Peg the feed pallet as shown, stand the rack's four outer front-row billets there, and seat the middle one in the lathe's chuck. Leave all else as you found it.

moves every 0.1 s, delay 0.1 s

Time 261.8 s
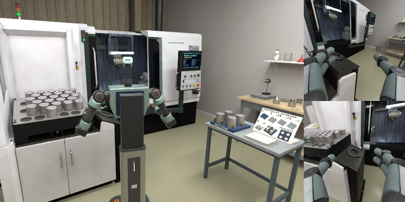C515 R466659806422500563563500578095t500443645i512555647m488555647e546673700 L365659777531500595595500469095t500557645i512444646m488445646e358673644

B501506504
B505514506
B508526511
B511538516
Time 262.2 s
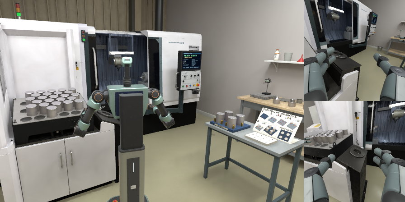C515 R461659806421499561561500579095t500443645i512555647m488555647e542673700 L361659774529501596596500471095t500557645i512444646m488445646e355673640

B514548521
B516556526
B517560528
B519566530
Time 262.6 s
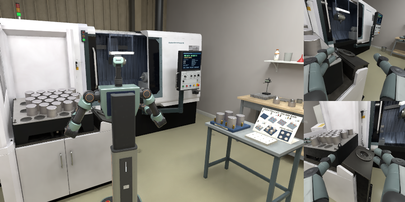C515 R432659805417499556556500583095t500443645i512555647m488555647e520673704 L333659768524501597597500476095t500557645i512444646m488445646e337673634

B519569531
B519567531
B519568532
B518562529
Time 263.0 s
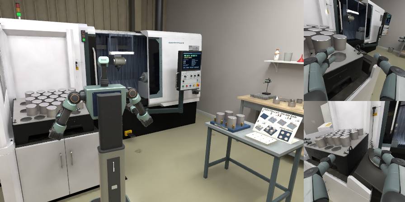C515 R391659801413499549549500587095t500443645i512555647m488555647e487673708 L296659755515501599599500485095t500557645i512444646m488445646e311673622

B516558526
B514550523
B512542519
B509531515
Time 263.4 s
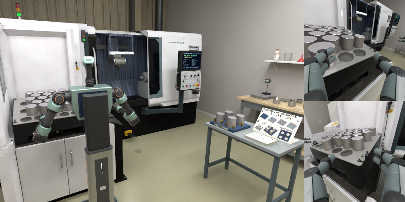C515 R354659794409500542542500591095t500443645i512555647m488555647e458673709 L263659741508501600600500492095t500557645i512444646m488445646e289673610

B506520510
B503509505
hold
hold
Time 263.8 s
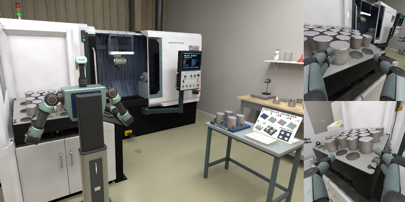C515 R339659791408500539539500592095t500443645i512555647m488555647e446672709 L250659735504501600600500496095t500557645i512444646m488445646e280673605

hold
hold
hold
hold
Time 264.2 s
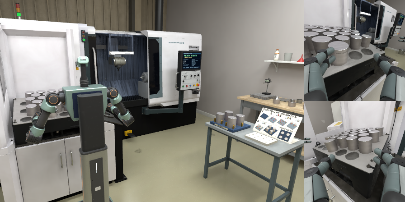C515 R341659791408499539539500592095t500443645i512555647m488555647e446673709 L252659735504501600600500496095t500557645i512444646m488445646e280673605

hold
hold
L495505507502497501500t500503500i500497500m500497500
L488512516504493502500t500506500i500494500m500493500
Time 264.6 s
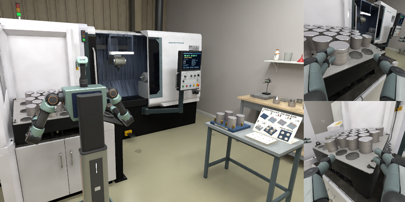C515 R341659791408499539539500592095t500443645i512555647m488555647e446673709 L251659735504501600600500496095t500557645i512444646m488445646e280673605

L481521528507490503500t500506500
L477525537509487504500
L478525540508487504500
L481520540507488503500
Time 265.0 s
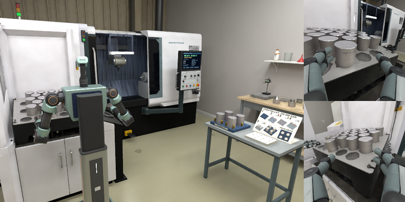C515 R341659791408500539539500592095t500443645i512555647m488555647e446673709 L244666746492492599600504508107t500563645i512439647m488439646e289679619

L485511537505492502500
L488504534502495501500
L492498528500498501500
L494496523
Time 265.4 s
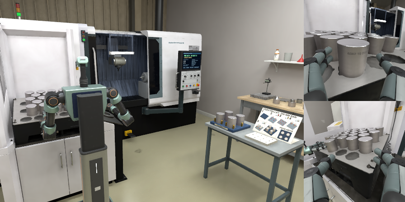C515 R341659791408499539539500592095t500443645i512555647m488555647e446673709 L237672762481484597598505521108t500563645i512439647m488438646e293679639

L496496520
L497497518
L497497516
L497497513
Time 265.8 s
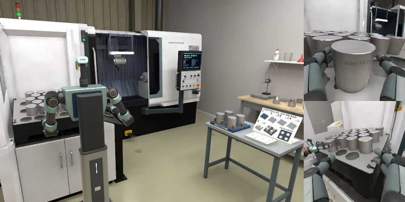C515 R341659791408499539539500592095t500443645i512555647m488555647e446673709 L235671771480484597598506521108t500563645i512439647m488438646e291676648

hold
L500499501
hold
hold
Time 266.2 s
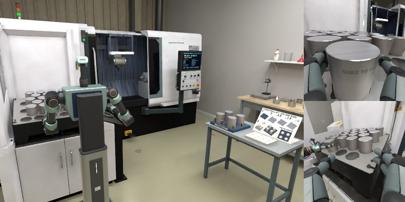C515 R341659791408499539539500592095t500443645i512555647m488555647e446673709 L234670775480484597598506521108t500563645i512439647m488438646e290674652

hold
hold
L499498499
hold
hold
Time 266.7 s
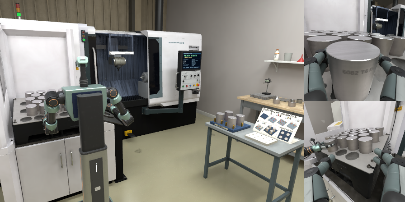C515 R341659791408499539539500592095t500443645i512555647m488555647e446673709 L234670775480484597598506521108t500563645i512439647m488438646e290674652

hold
L499499501t500494500i500505500m500506500
L498498504
L498498506i500505500m500506500
L498499506i500505500m500506500
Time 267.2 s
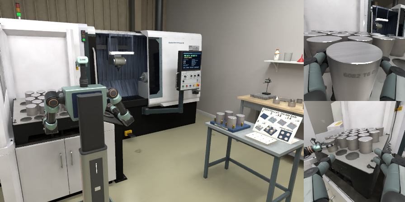C515 R341659791408499539539500592095t500443645i512555647m488555647e446673709 L233670776480484597598506521098t500558645i512442646m488443646e289674653

L498499505t500499500i500505500m500506500
L498498505t500498500i500505500m500506500
L499498504t500497500i500505500m500506500
L500498503t500501500i500505500m500506500
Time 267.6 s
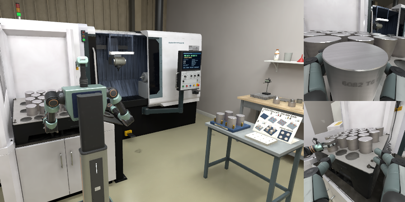C515 R341659791408499539539500592095t500443645i512555647m488555647e446673709 L232670779480484597598506521091t500557645i512448646m488450646e288672656

L500498502i500505500m500506500
L499498503i500505500m500501500
L499498503i500505500
L500498503t500497500i500501500m500501500
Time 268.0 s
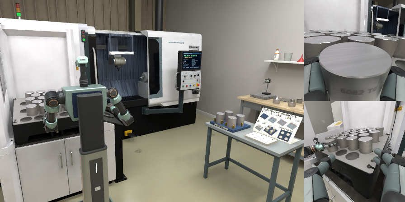C515 R341659791408499539539500592095t500443645i512555647m488555647e446673709 L232670781480484597598506521088t500558645i512453646m488453646e288671657

Lt500480500i500509500m500512500
Lt500466498i500520499m500524498
Lt500457493i500530495m500531495
Li500529495m500530495
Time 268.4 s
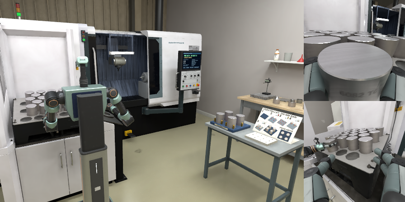C515 R341659791408499539539500592095t500443645i512555647m488555647e446673709 L232670781480484597598506521079t500552645i512456646m488456646e288671658

Lt500463494i500528496
L500497500
L501495499
L501493499
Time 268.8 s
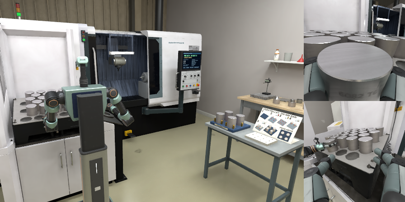C515 R341659791408499539539500592095t500443645i512555647m488555647e446673709 L232670781479484597597506522076t500551644i512457645m488457645e288671658

L501490498
L501486498
L502481497
L503473496t500462494i500526496m500527496
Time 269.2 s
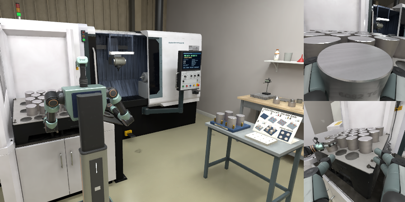C515 R340659792408500539539500592095t500443645i512555647m488555647e447673709 L232670781479484597597505522076t500551644i512457645m488458645e289672657

L505465495
L508459491499500500500
L512461484498500500500
L517470473496500499500
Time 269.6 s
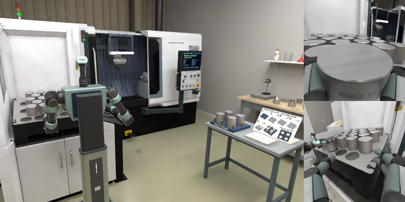C515 R340659792408500539539500592095t500443645i512555647m488555647e447672709 L233659778480484597598505521076t500551644i512457645m488457645e290673655

L522483464495500498500
L524489458494499497500
L525489455495499497500
L521490452495497497500
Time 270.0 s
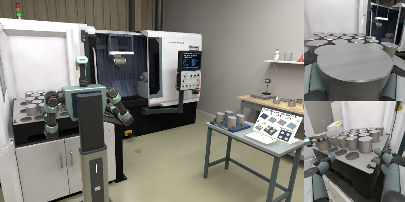C515 R340659792408500539539500592095t500443645i512555647m488555647e447672709 L242656764479492597598504522076t500551644i512457645m488457645e295679643

L516493449495495497500
L509494445495493497500
L504496443496491497500
L500496441496489498500
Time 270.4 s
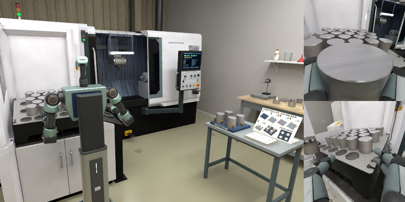C515 R340659792408500539539500592095t500443645i512555647m488555647e447672709 L247658744471499596596501529076t500551644i512457645m488457645e301682623

L499496443496488498500
L497494448496487499500
L495495452497485499500
L491494461498483500500
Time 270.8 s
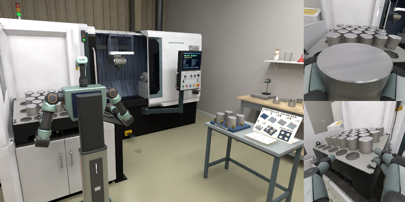C515 R340659791408500539539500592095t500443645i512555647m488555647e447672709 L244660721455505589589500545076t500551644i512457645m488457645e300677599

L488493467499481500500
L485492472500481501500
L484493475500481501500
L484494476500480501500
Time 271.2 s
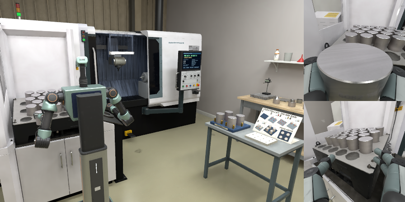C515 R340659791408500539539500592095t500443645i512555647m488555647e446673709 L237661708434504575575500566076t500551644i512458645m488457645e304675591

L484493476500480501500
L484493476500480501500
L484492476500481500500
L483493476500480500500
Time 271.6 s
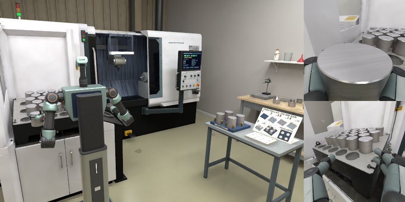C515 R340659791408500539539500592095t500443645i512555647m488555647e446673709 L229661699416501555555500584076t500551644i512458645m488457645e312677595

L483493477499481500500
L485495478499482500500
L487494481500484500500
L491494485500488500500
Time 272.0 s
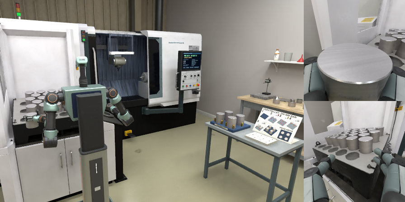C515 R340659791408500539539500592095t500443645i512555647m488555647e446673709 L221662689405500532532500595076t500551644i512458645m488457645e313679601

L495493490499492499500
L499493494499495499500
L502492497
hold
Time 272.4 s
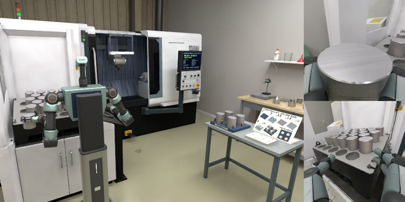C515 R340659791408500539539500592095t500443645i512555647m488555647e447673709 L218662685403498522522499598076t500551644i512458645m488457645e313680604

L504492499499500497500
hold
L503492499500500497500
hold
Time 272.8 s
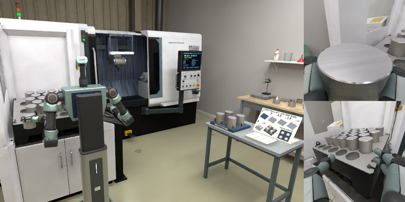C515 R340659791408500539539500592095t500443645i512555647m488555647e447673709 L218662685402500522522500598076t500551644i512458645m488457645e313680604

hold
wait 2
L504492498
L505491498
L506491499499500497500
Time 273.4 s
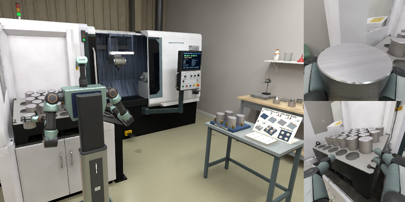C515 R340659791408500539539500592095t500443645i512555647m488555647e447673709 L218662685402500522522499598076t500551644i512458645m488457645e312680604

hold
hold
hold
hold
B500497498
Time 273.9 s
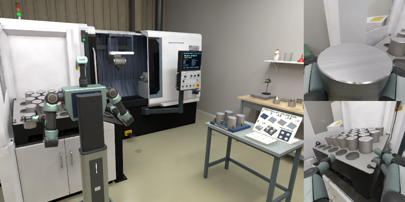C515 R340659791408500539539500592095t500443645i512555647m488555647e447673709 L219662686403501522522500597076t500551644i512458645m488457645e313680604

B500490495
L505492499 B501480490
B501469484
B501459479
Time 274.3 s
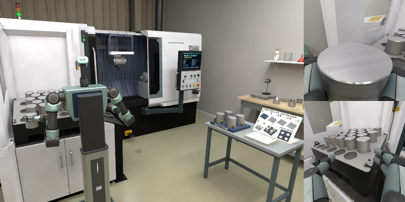C515 R346659794409500541541500591095t500443645i512555647m488555647e451673710 L223662690403501524524500597076t500551644i512458645m488457645e316680607

B501451475
B502445471
L503492498501499498500 B502438467
B501434465
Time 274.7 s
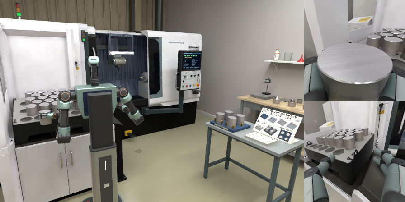C515 R376659808412500548548500588095t500443645i512555647m488555647e471672716 L245661714405501531531500595076t500551644i512458645m488457645e330680622

B501429463
B501428462
B501426461
B501427462
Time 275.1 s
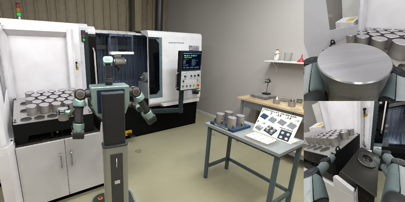C515 R418659822418500557557500582095t500443645i512555647m488555647e502672720 L278661742409501541541499591076t500551644i512458645m488457645e352680642

B501429463
B501432464
B501438467
B501444470
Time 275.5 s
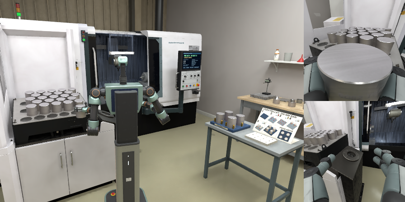C515 R461659832424500565565500576095t500443645i512555647m488555647e534672721 L314661767413501550550499587076t500551644i512458645m488457645e377680660

B501451474
B501457478
B501468483
B501477487
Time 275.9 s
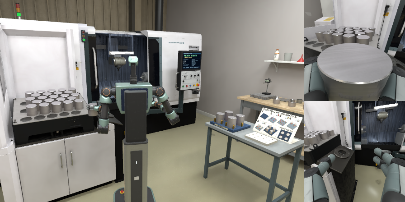C515 R491659835429500570570500571095t500443645i512555647m488555647e557672720 L339661781417500556556499583076t500551644i512458645m488457645e396680671

B500487493
B501494498
B505496499
B511493497
